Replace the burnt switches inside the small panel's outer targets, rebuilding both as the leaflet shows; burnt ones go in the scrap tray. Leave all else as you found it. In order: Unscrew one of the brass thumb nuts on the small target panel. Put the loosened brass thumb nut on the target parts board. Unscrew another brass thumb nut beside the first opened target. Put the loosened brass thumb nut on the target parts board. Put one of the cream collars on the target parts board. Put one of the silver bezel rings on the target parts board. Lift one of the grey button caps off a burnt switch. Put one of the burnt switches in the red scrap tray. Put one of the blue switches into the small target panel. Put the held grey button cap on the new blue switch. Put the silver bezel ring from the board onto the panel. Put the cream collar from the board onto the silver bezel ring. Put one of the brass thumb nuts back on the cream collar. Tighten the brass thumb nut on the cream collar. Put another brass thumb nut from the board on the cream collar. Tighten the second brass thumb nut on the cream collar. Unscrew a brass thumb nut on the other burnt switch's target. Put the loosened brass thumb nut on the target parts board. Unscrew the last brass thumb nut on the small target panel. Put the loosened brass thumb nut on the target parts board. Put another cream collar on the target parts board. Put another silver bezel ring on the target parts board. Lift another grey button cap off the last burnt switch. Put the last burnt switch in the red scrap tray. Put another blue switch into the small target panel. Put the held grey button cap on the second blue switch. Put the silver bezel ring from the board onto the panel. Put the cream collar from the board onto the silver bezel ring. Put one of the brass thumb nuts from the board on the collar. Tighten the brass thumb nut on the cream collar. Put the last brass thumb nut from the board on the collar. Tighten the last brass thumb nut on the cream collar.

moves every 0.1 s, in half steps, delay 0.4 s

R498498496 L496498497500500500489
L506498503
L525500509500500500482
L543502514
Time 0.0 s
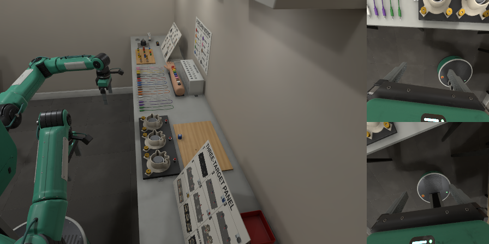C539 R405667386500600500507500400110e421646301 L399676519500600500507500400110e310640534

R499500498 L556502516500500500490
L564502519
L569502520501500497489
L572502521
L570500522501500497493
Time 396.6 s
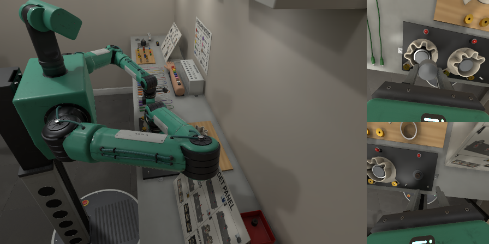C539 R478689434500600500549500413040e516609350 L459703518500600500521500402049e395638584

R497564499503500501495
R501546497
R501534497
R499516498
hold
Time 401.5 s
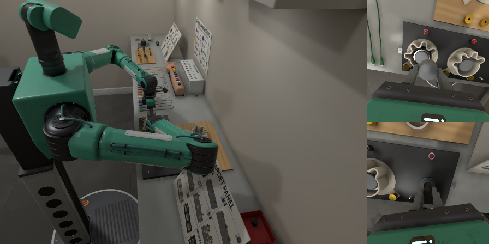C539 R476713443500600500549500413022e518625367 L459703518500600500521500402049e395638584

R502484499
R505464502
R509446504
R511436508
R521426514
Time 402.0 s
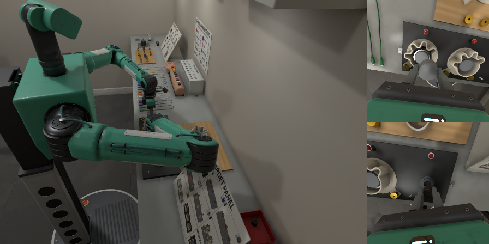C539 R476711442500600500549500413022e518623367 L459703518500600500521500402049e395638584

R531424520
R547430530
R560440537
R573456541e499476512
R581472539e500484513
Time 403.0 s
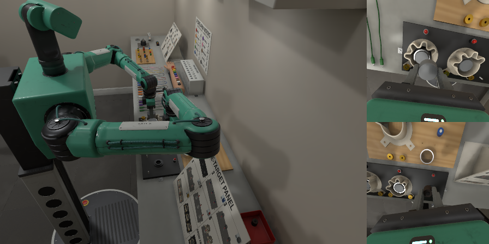C539 R496683455499600499549500413022e518606367 L459703518500600500521500402049e395638584

R592496520
R588496517
R590494516499506498500
R590494512499518498500
R587496507502530499500
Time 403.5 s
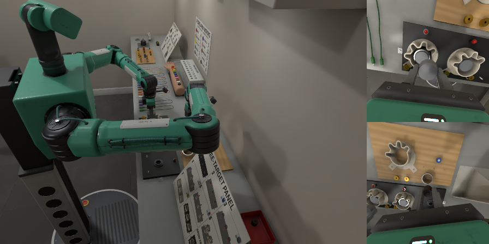C539 R524681464499600500549500413022e518608373 L459703518500600500521500402049e395638584

R579498488502536499500
R570500470501538497500
R554500452499538498500
R536500443499536498500
R522498439500536500500
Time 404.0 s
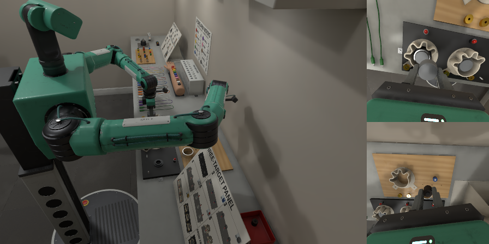C539 R546680468499600500538500407022e518610380 L459703518500600500521500402049e395638584

R516496440500538500500e499492455
R513498439500538500500
R512500442500536500500
R512500442500536500500
R513496443500536500500
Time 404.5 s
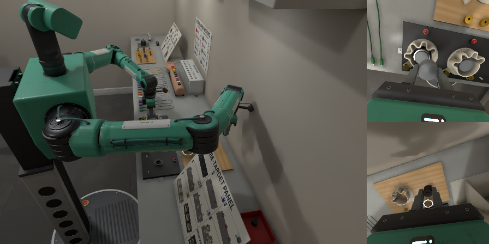C539 R560680454499600500501500400022e518610370 L459703518500600500521500402049e395638584

R512496442500536500500
R510498441500538500500
R509500443500538500500
R511500443500536500500
R511500443500536500500
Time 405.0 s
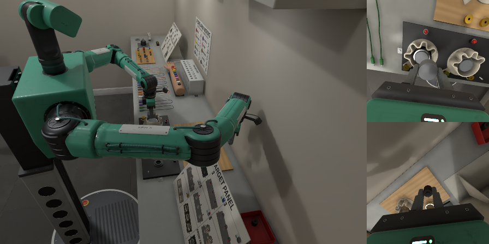C539 R563680441500600500470500405022e517609360 L459703518500600500521500402049e395637584

R511500443500536500500
R511498443500536500500e491494471
R512496442500536500500
R513496439498538501500
R512496437498536501500
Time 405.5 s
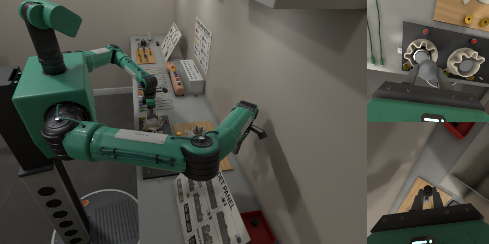C539 R567680425500600500439500421022e515609349 L459703518500600500521500402049e395637584

R512498433500536500500
R513494430500536500500
R514494423499536498500
R513498421499534498500
R512500428500528500500
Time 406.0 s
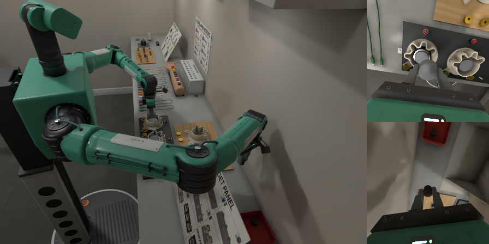C539 R571680408499600500414499448022e511608336 L459703517500600500521500402049e395638584

R513500439500520500500
R511500452e493498486
R506500468
R502498483
R500498496500500500500
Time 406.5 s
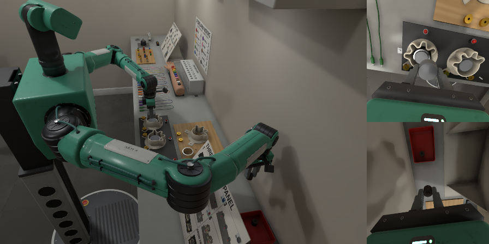C539 R575680388500600500403500476022e507609325 L459702517500600500521500402049e395638584

hold
R496498502
hold
Re503482510
Re505462518
